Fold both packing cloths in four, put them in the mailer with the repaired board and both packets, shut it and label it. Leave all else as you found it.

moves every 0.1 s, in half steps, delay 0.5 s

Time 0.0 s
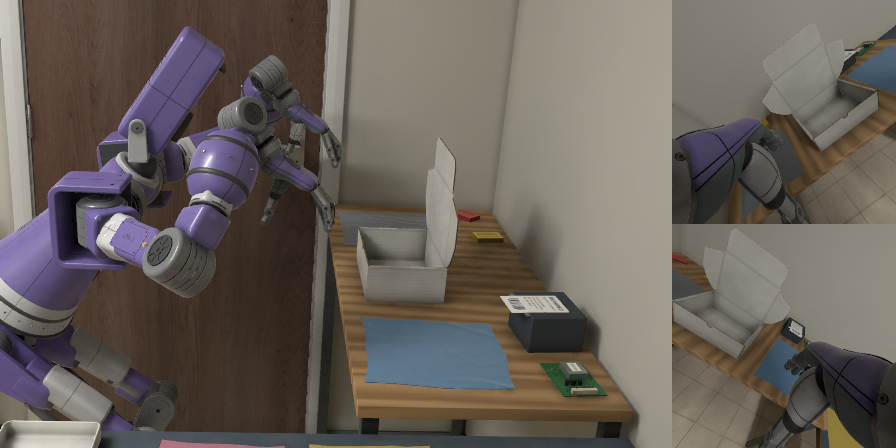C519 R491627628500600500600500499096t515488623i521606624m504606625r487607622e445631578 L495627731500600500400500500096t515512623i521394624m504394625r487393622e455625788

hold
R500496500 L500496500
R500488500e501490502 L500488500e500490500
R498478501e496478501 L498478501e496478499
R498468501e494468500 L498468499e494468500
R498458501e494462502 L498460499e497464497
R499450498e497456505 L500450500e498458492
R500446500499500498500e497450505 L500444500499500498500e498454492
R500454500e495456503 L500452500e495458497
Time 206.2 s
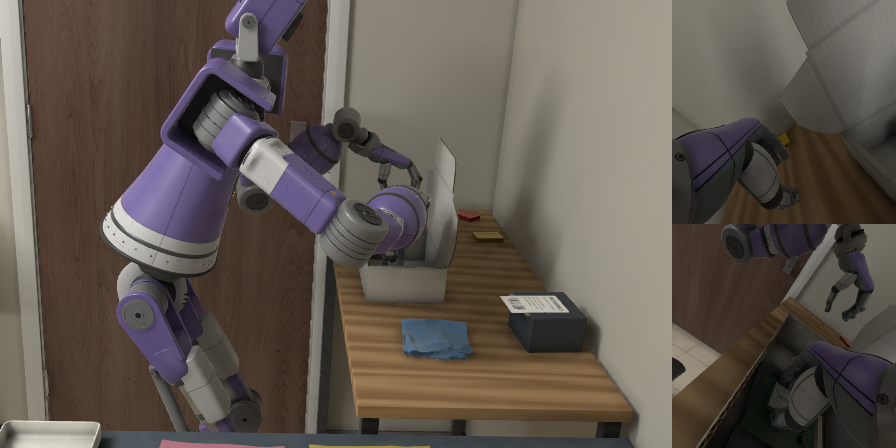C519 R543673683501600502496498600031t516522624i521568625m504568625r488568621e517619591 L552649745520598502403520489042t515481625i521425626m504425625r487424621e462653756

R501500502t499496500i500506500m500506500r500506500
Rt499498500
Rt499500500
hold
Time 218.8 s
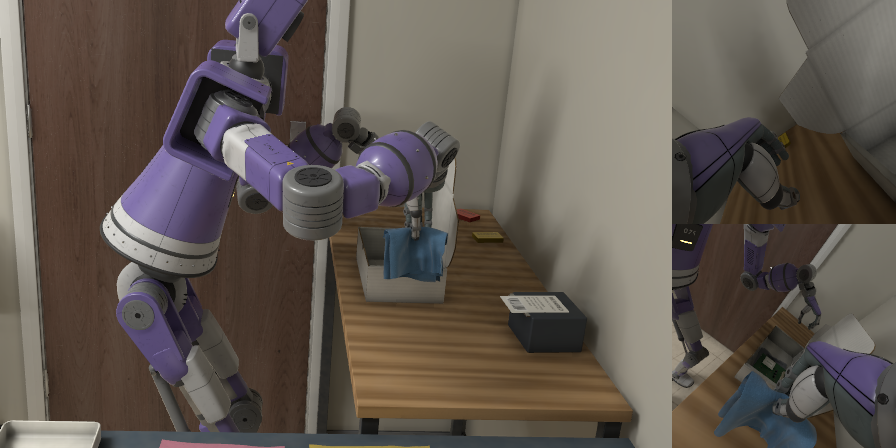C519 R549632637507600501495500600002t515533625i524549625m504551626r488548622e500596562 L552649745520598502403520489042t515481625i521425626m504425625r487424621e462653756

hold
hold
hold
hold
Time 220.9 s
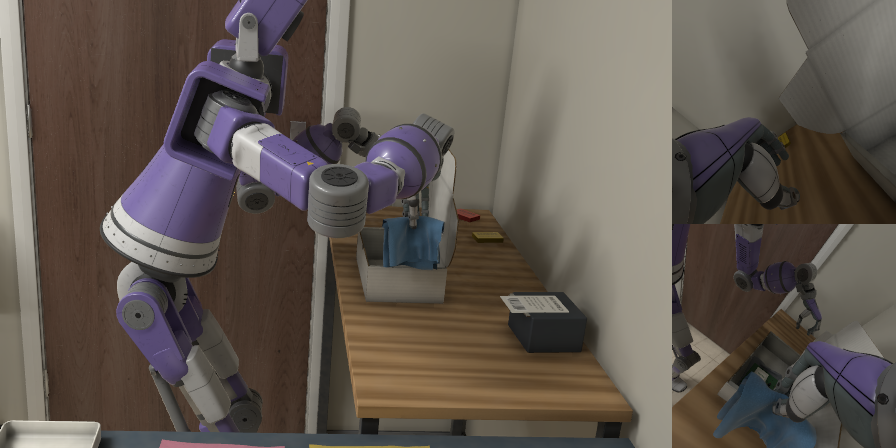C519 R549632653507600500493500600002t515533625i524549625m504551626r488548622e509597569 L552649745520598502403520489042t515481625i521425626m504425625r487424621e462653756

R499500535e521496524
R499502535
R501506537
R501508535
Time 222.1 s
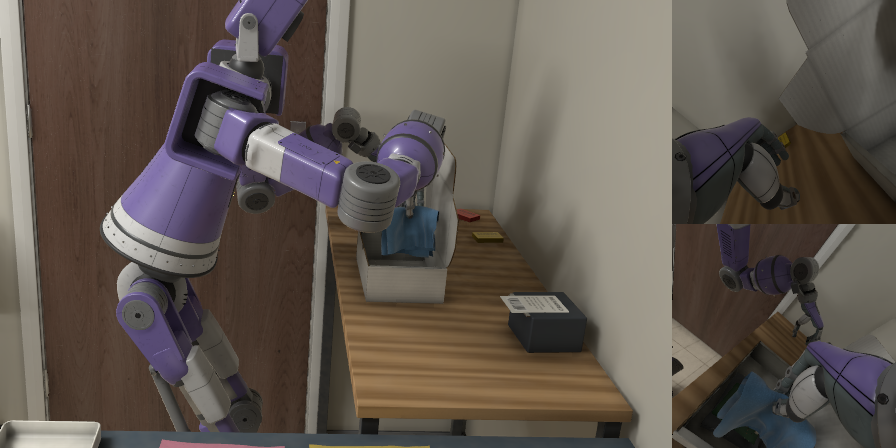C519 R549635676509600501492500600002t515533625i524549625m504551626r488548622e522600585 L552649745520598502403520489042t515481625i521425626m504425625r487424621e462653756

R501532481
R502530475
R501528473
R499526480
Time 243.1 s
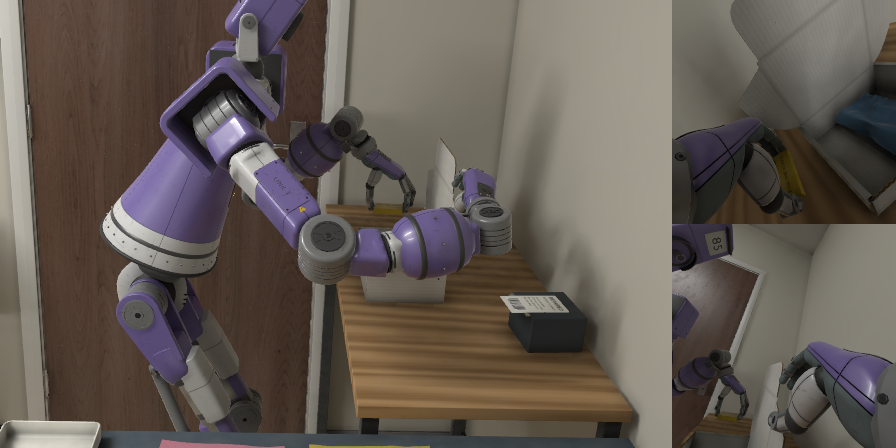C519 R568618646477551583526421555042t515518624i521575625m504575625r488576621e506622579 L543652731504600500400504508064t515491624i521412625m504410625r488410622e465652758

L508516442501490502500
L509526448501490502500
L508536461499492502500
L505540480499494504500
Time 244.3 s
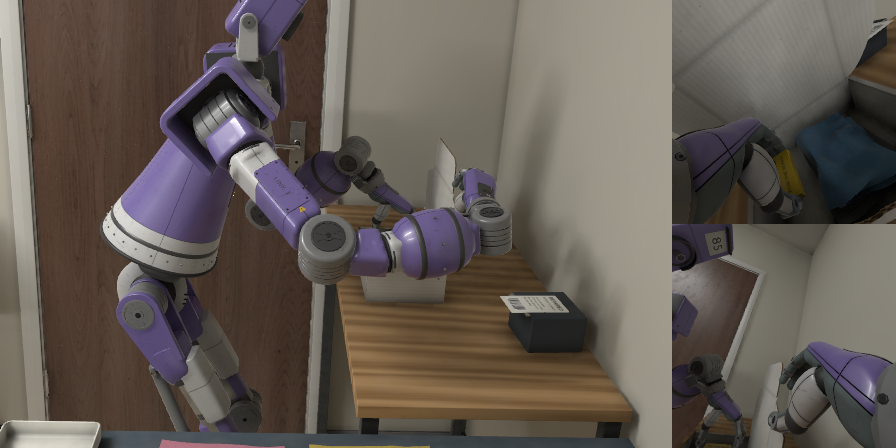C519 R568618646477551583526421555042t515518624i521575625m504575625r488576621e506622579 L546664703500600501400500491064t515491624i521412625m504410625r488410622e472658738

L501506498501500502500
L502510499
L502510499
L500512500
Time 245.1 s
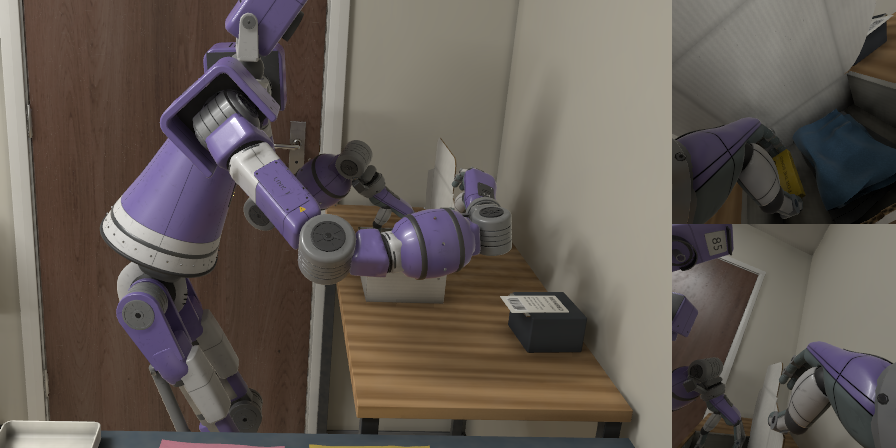C519 R568618646477551583526421555042t515518624i521575625m504575625r488576621e506622579 L546666703499600501400500492064t515491624i521412625m504410625r488410622e471658738

L500510500
L500512500i500511500m501506499r499503500
L500512500
L499512498
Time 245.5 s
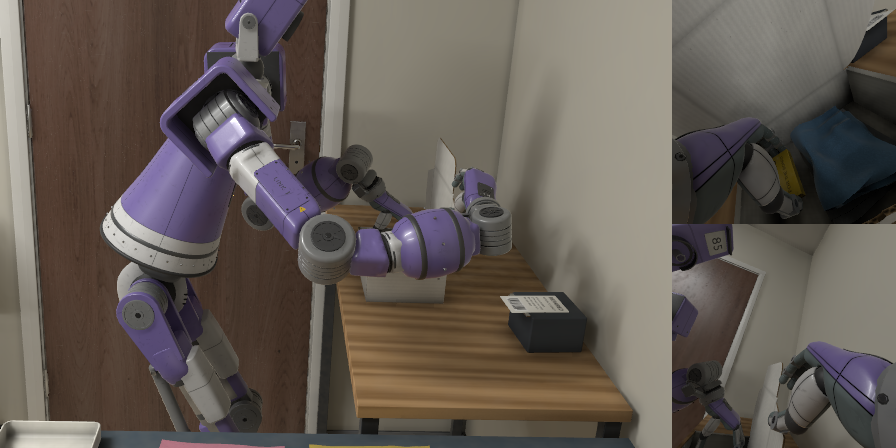C519 R568618646477551583526421555042t515518624i521575625m504575625r488576621e506622579 L547669703499600501400499492064t515491624i521412625m504410625r488410622e470658739

L501512498
L499512498
L499510498498498501500
L500512500
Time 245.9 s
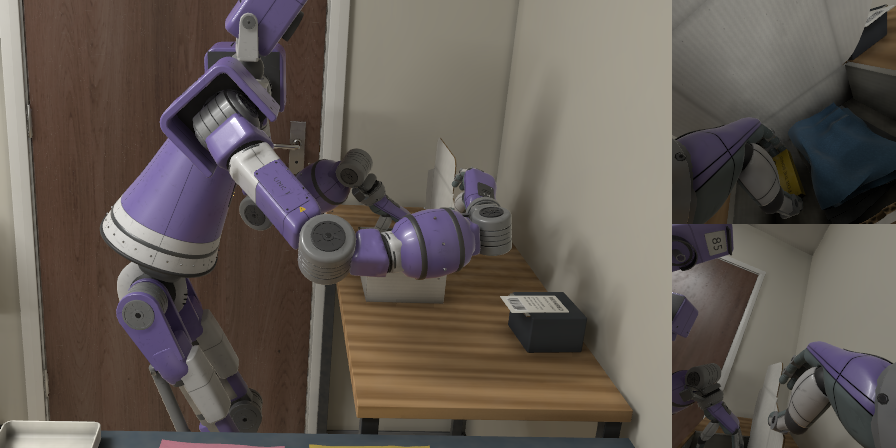C519 R568618646477551583526421555042t515518624i521575625m504575625r488576621e506622579 L547671703499600501400499492064t515491624i521412625m504411625r487410622e468658739

L502512499
L502510499
L502508499
L500504500
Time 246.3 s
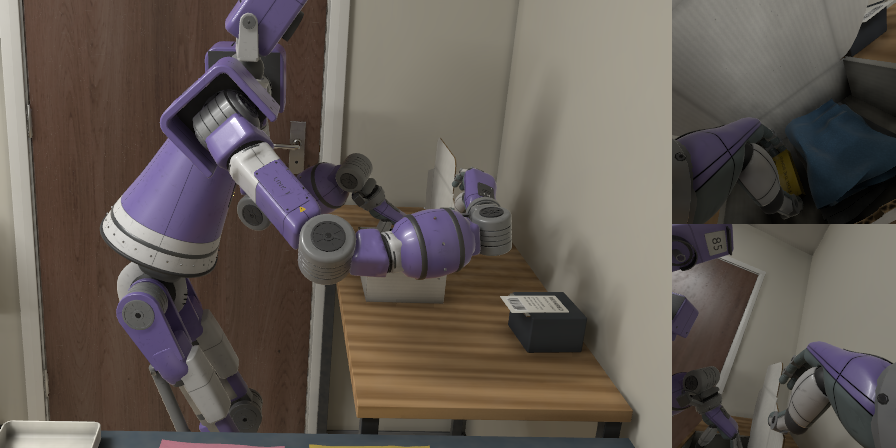C519 R568618646477551583526421555042t515518624i521575625m504575625r488576621e506622579 L547673703499600501400499491064t515491624i521412625m505411625r487410622e467658739

hold
hold
Lt500485499i500508500m500504500r500502500
Lt500494500i500503500m500502500r500501500
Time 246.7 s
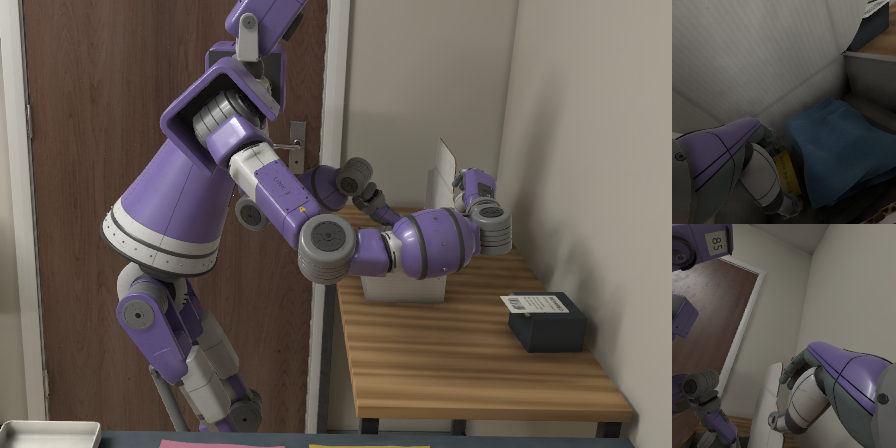C519 R568618646477551583526421555042t515518624i521575625m504575625r488576621e506622579 L547676703499600500400499491064t515491624i521412625m505411625r487410622e466658739

Lt500501500i500499500m500499500r500499500
Lt500501500i500499500m500499500r500499500
Lt500501500i500498500m500498500r500498500
Lt500502500i500498500m500498500r500497500
Lt500506500i500495500m500495500r500495500
Lt500506500i500497500m500496500r500497500
Li500499500m500499500r501500500
Lm500502500
hold
Lr500501500
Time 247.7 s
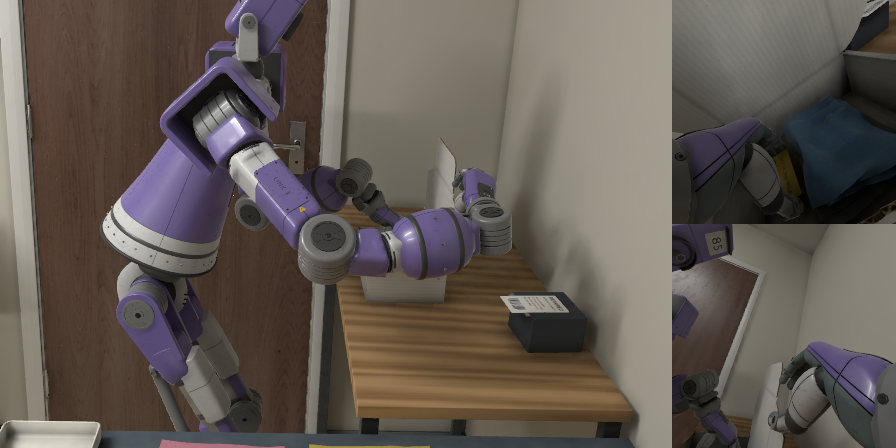C519 R568618646477551583526421555042t515518624i521575625m504575625r488576621e506622579 L547676703499600500400499491070t515494624i521409625m505408625r487407622e466659739

hold
hold
L500488500
L499474502
L499454502500502500500
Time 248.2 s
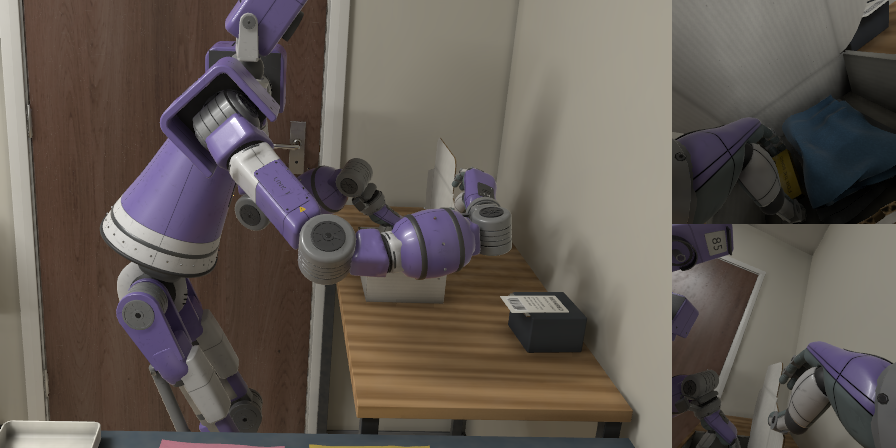C519 R568618646477551583526421555042t515518624i521575625m504575625r488576621e506622579 L547676703499600500400499491078t515500624i521407625m505407625r488406622e466659739

L497444503
L495438503501502498500
L493440504501504496500e531492506
L494446516501508496500
L494456533501510496500
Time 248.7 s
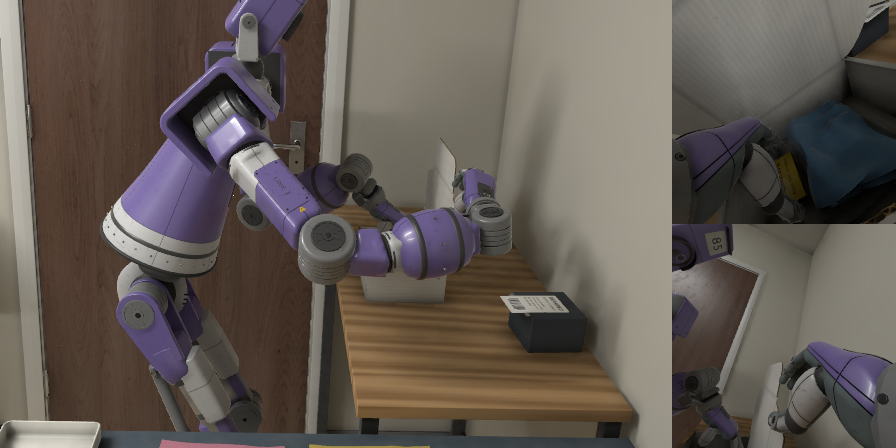C519 R568618646477551583526421555042t515518624i521575625m504575625r488576621e506622579 L547672703499600500400499491078t515500624i521407625m505407625r488406622e467658739

L494470547499510498500
L494484557499510498500
L494492564500504500500
L494494564
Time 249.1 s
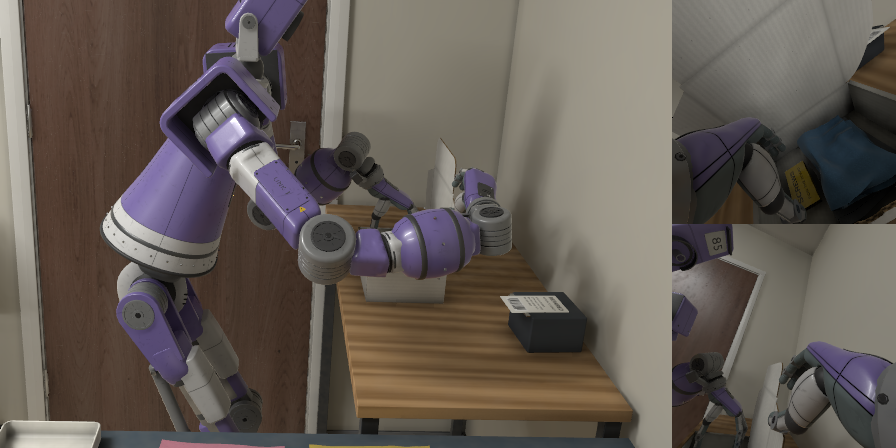C519 R568617646477551583526421555042t515518624i521575625m504575625r488576621e506622579 L546659704502600500400502494078t515500624i521407625m505407625r488406622e473657739

L493498562500496500500
L496500563
L498502563500496500500
L500502562500496500500
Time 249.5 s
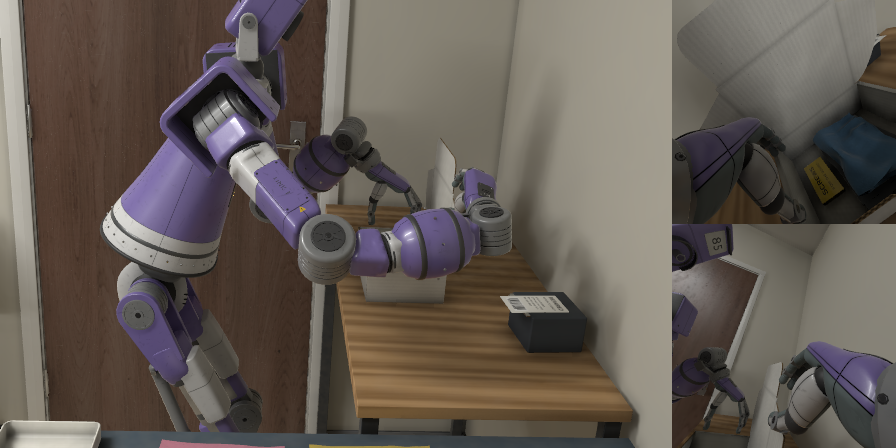C519 R568618646477551583526421555042t515518624i521575625m504575625r488576621e506622579 L545654715504600500400504501078t515500624i521407625m505407625r488406622e473655746

L500500562500494500500
L500500562500492500500
L506500563502490499500
L515502558502490499500
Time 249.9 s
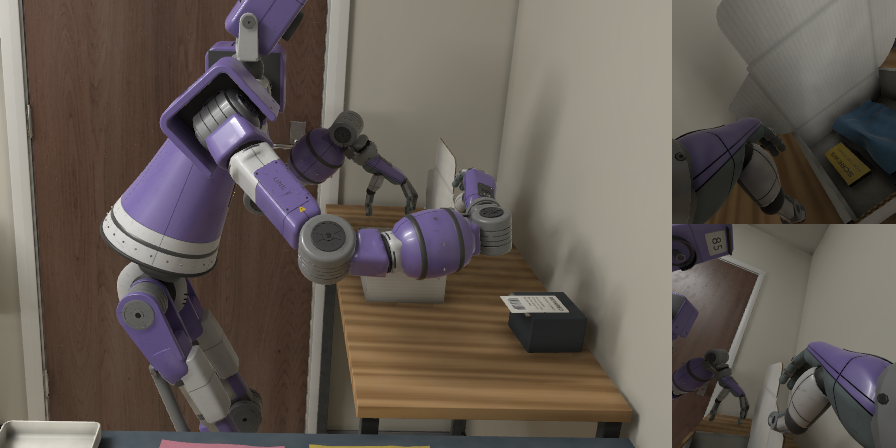C519 R568618646477551583526421555042t515518624i521575625m504575625r488576621e506622579 L544653728504600500400504499078t515500624i521407625m505407625r488406622e467653754

L524504558500488500500
L531506554500488500500
L534508549500488500500
L535508545502488499500
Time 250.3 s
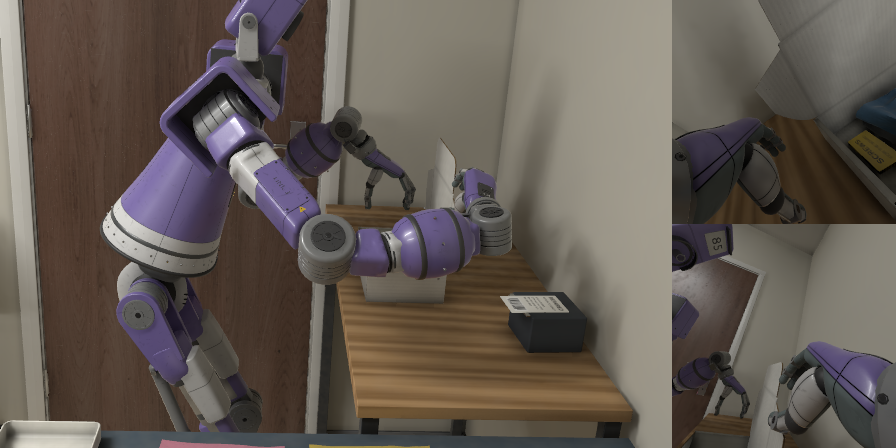C519 R568618646477551583526421555042t515518624i521575625m504575625r488576621e506622579 L544653741504600500400504494078t515500624i521407625m505407625r488406622e462651760

L537506546502488499500
L539506548500488500500
L541506547500488500500
L541506547502488499500
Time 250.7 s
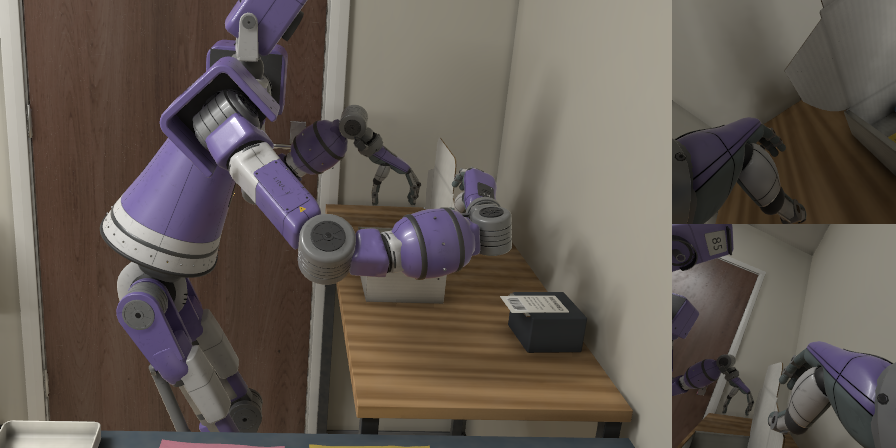C519 R568618646477551583526421555042t515518624i521575625m504575625r488576621e506622579 L549654753503600500401503486078t515500624i521407625m505407625r488406622e463649763

L544508548502486499500
L546508548500484500500
L545510546500484500500
L545510544500484500500
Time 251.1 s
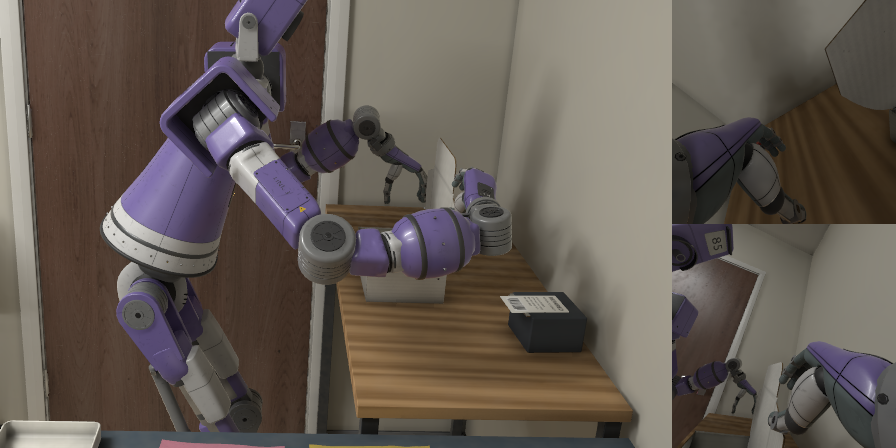C519 R568618646477551583526421555042t515518624i521575625m504575625r488576621e506622579 L558656763503600500403503477078t515500624i521407625m505407625r488406622e468648764

L546508542500484500500
L548508539501484498500
L549510537502484499500
L549512537500484500500
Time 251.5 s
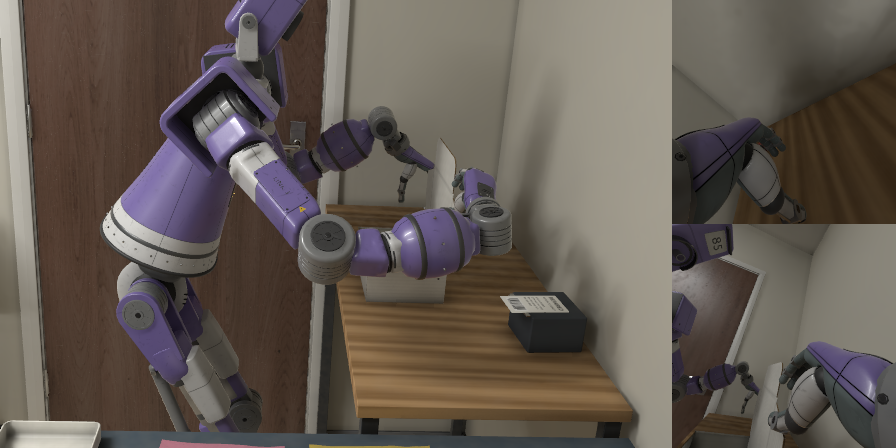C519 R568618646477551583526421555042t515518624i521575625m504575625r488576621e506622579 L567658774502600501406502467078t515500624i521407625m505407625r488406622e476645766

L549512537500484500500
L549514537500484500500
L548516535500486500500
L549518537500486500500
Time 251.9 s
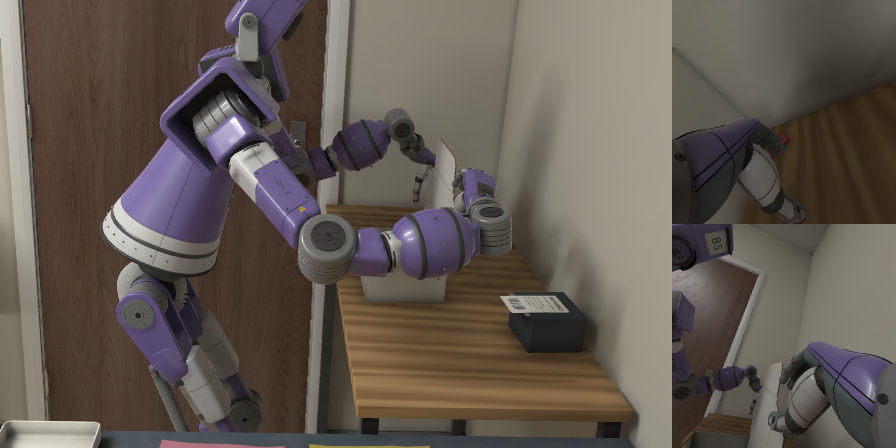C519 R568618646477551583526421555042t515518624i521575625m504575625r488576621e506622579 L577660783502600501410502456078t515500624i521407625m505407625r488406622e485642765

L549520537500486500500
L548520533500486500500
L544520528501488498500
L539518521501490498500
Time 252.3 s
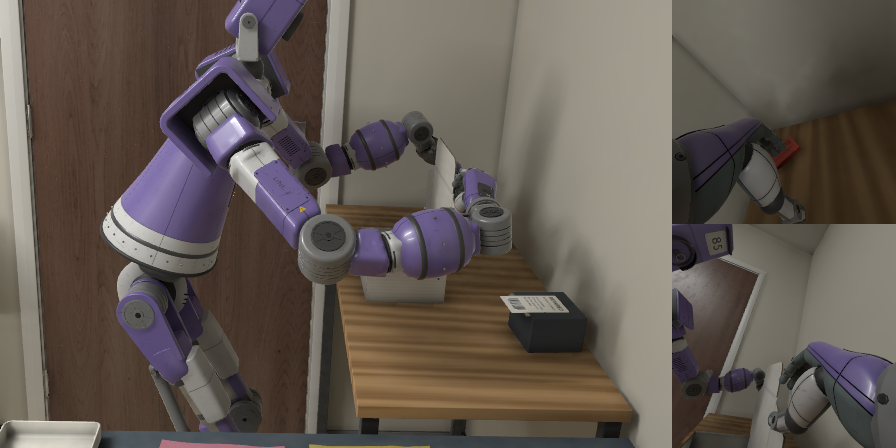C519 R568618646477551583526421555042t515518624i521575625m504575625r488576621e506622579 L588663791501600500416501446078t515500624i521407625m505407625r488406622e495638764

L529516515500494500500
L521510511500496500500
L510506508
hold
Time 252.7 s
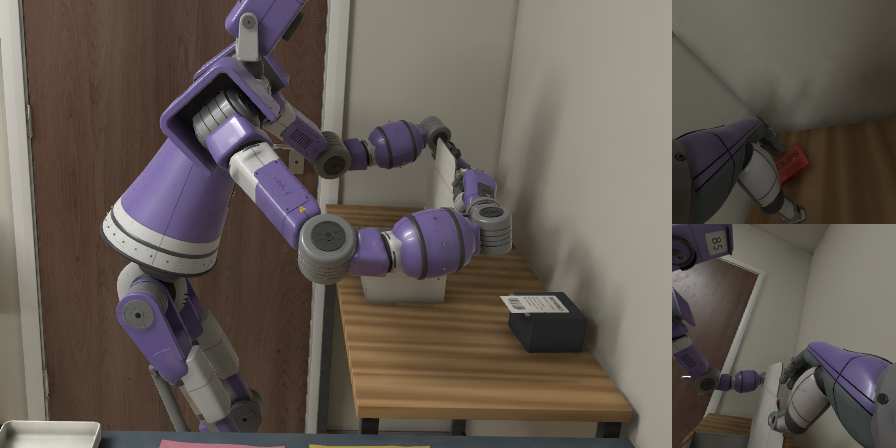C519 R568618646477551583526421555042t515518624i521575625m504575625r488576621e506622579 L598667798500600500422500437078t515500624i521407625m505407625r488406622e506630762

hold
hold
L500502500t500495500i500506500m499505500r500505500
L501506502
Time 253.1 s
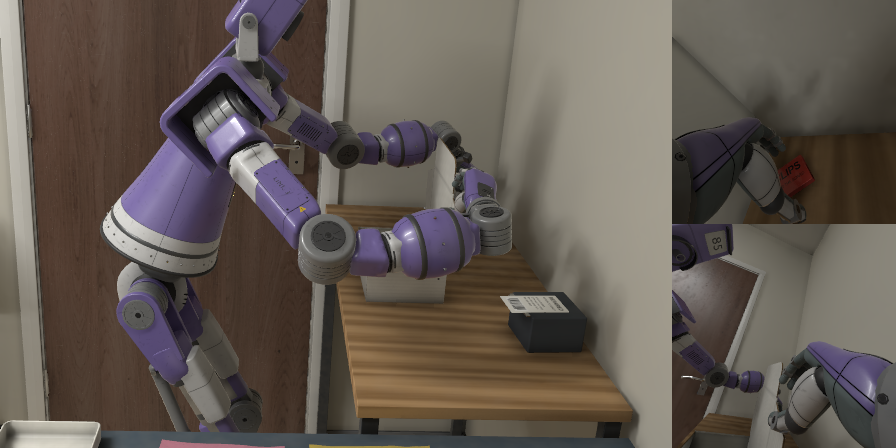C519 R568618646477551583526421555042t515518624i521575625m504575625r488576621e506622579 L604670801500600500425500434078t515500624i521407625m505407625r488406622e514623760

L501510502t500499500i500501500m500501500r500504500
L501512502t500492500i500504500m500502500r500502500
L502510501t500499500i500501500m501500500
L503510503500498500500t500494500i500505500m500503500
L501510504t500502500i500499500m500501500
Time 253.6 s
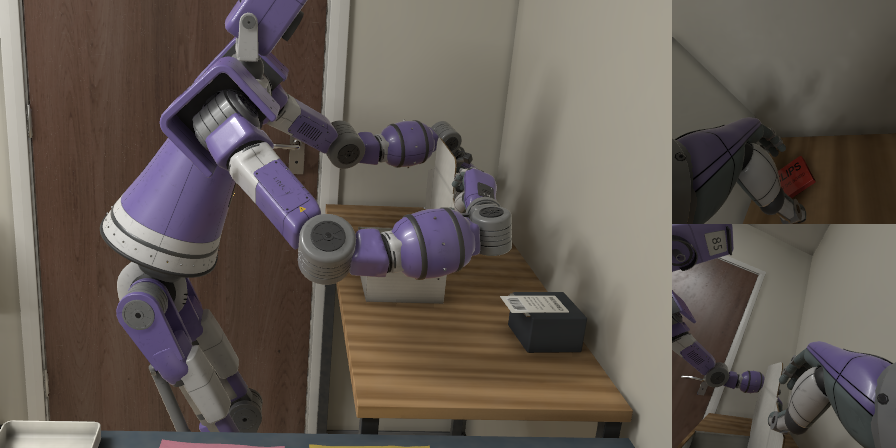C519 R568618646477551583526421555042t515518624i521575625m504575625r488576621e506622579 L604670801500600500425500434075t515499624i521408625m504408625r488407622e514622760

L501512502
L501512502
L502512501
L501512502
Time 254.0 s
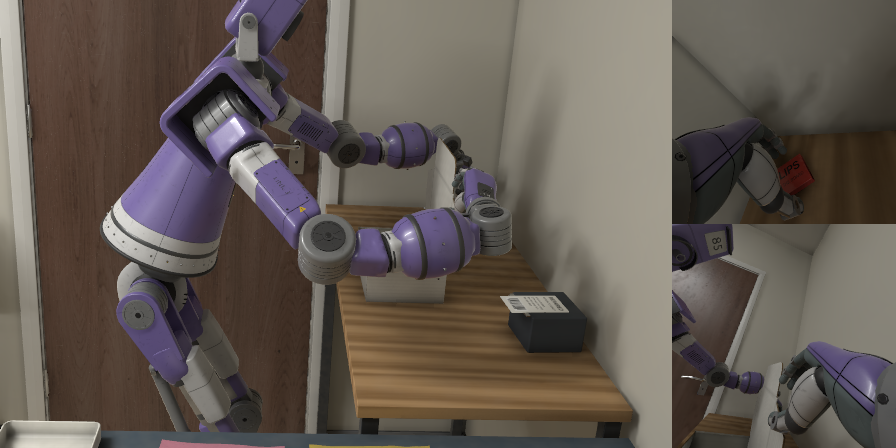C519 R568618646477551583526421555042t515518624i521575625m504575625r488576621e506622579 L604672802500600500425500434065t515492624i521413625m504411625r488412621e515622760

L501512502
hold
L500502500
hold
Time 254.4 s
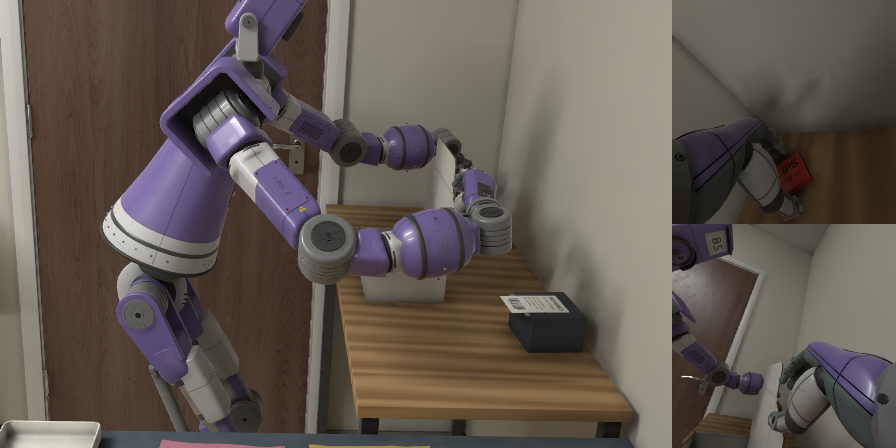C519 R568618646477551583526421555042t515518624i521575625m504575625r488576621e506622579 L604675802500600500425500433066t515493624i521413625m504413625r488412621e516621759

hold
Lt500498500i500503500m500502500r500502500
Lt500495500i500506500m500505500r500505500
Lm500505500r500505500
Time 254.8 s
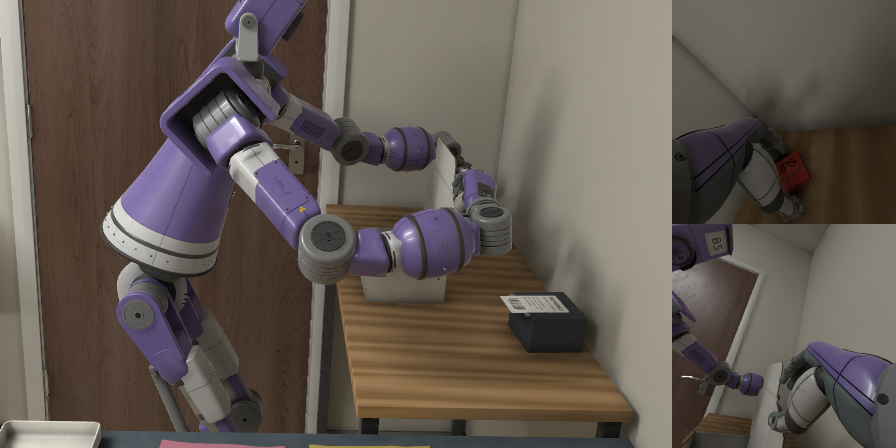C519 R568618646477551583526421555042t515518624i521575625m504575625r488576621e506622579 L605677803500600500425500433066t515494624i521413625m504413625r488412621e516620759

Lt500496500i500505500m500505500r500505500
Lt500496500i500505500m500505500r500505500
Lt500496500i500505500m500505500r500505500
Lt500496500i500505500m500505500r500505500
Lt500496500i500505500m500505500r500505500
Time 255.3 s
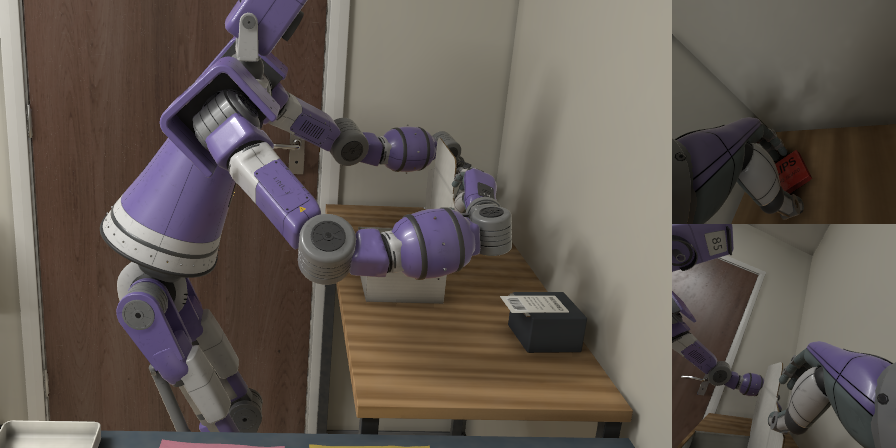C519 R568618646477551583526421555042t515518624i521575625m504575625r488576621e506622579 L604677803500600500425500433059t515491624i521417625m504416625r488415621e516620759

Lt500496500i500505500m500505500r500505500
Lt500496500i500505500m500505500r500505500
Lt500499500i500501500m500501500r500505500
Lt500493499i500502499r500505500
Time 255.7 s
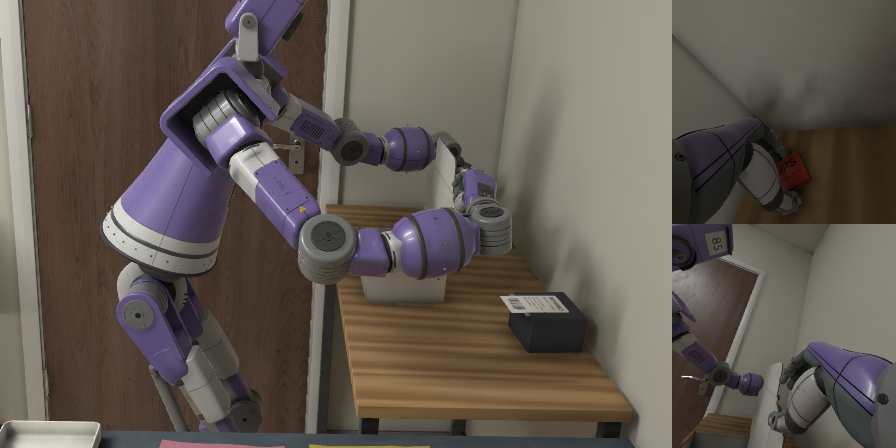C519 R568618646477551583526421555042t515518624i521575625m504575625r488576621e506622579 L604677803500600500425500433048t515486624i521423625m504422625r488421622e516620759

Lt501485498i500505499m500502499r500501500
Lt501481496i500509498m500504498r500502499
Lr500503499
L500498500t500482497i500511498m500506499r500503499
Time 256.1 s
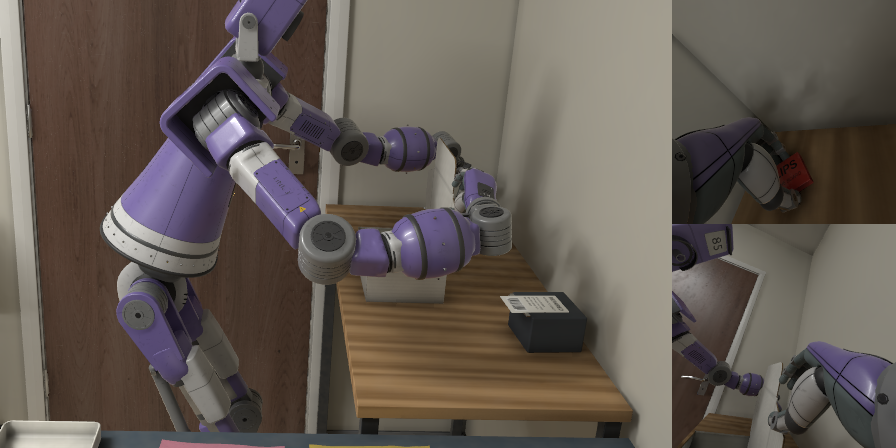C519 R568618646477551583526421555042t515518624i521575625m504575625r488576621e506622579 L604677803500600500425500433042t515484625i521427625m504427626r488427622e516620759

L500490500
L496478499
L487466491500504500500i499510498
L477458483500508500500
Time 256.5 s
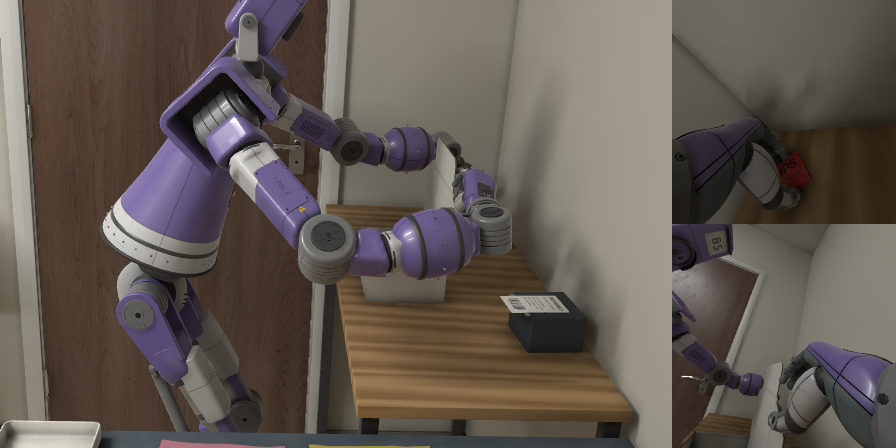C519 R568618646477551583526421555042t515518624i521575625m504575625r488576621e506622579 L604677803500600500425500433040t516482624i521427625m504427625r488428622e516620759

L467462478500510500500
L461472471500510500500
L458478466500512500500
L457478464500512500500
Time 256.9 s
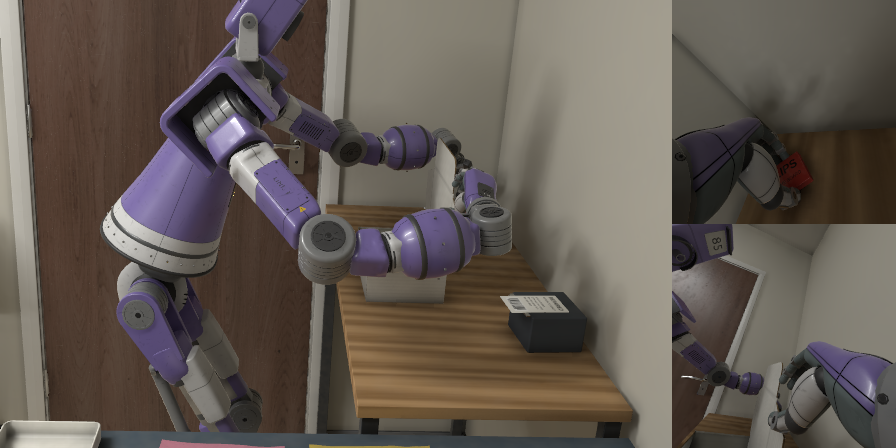C519 R568618646477551583526421555042t515518624i521575625m504575625r488576621e506622579 L604673802500600500425500434039t516482625i521428625m504428625r487428621e515621760

L457482464500512500500t499482496
L455484462500514500500
L455486462500514500500
L453486463500514500500
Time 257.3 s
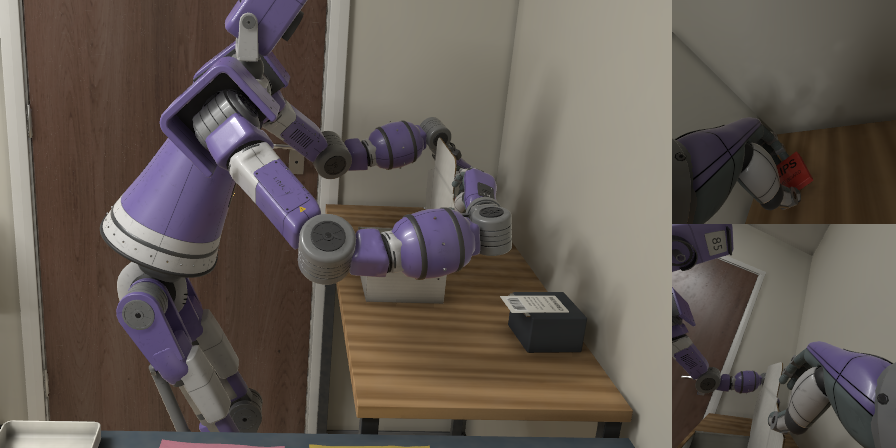C519 R568618646477551583526421555042t515518624i521575625m504575625r488576621e506622579 L597666797501600501421501439039t516482625i521428625m504428625r487428621e507630762

L453488463498516501500
L454490460498516501500
L455488462498516501500
L455488462501516502500
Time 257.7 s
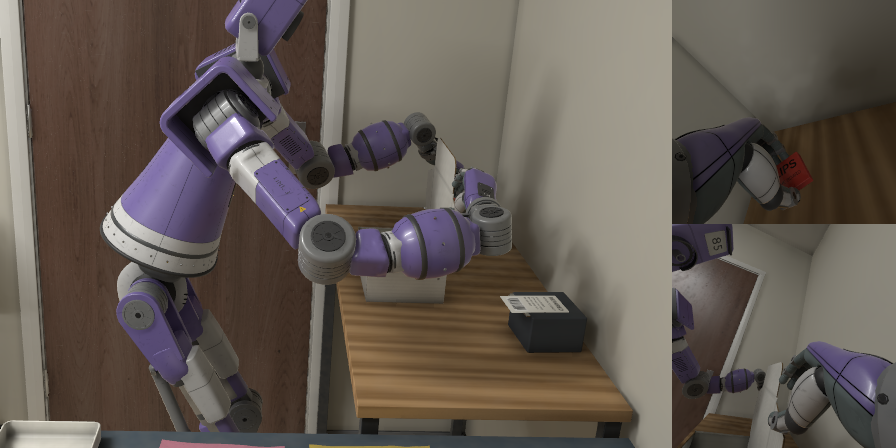C519 R568618646477551583526421555042t515518624i521575625m504575625r488576621e506622579 L587662789502600502415502447039t515482624i521428625m504428625r487428621e497637763

L457488464500514500500
L457490462500514500500
L458492459498516501500
L460494457498516501500
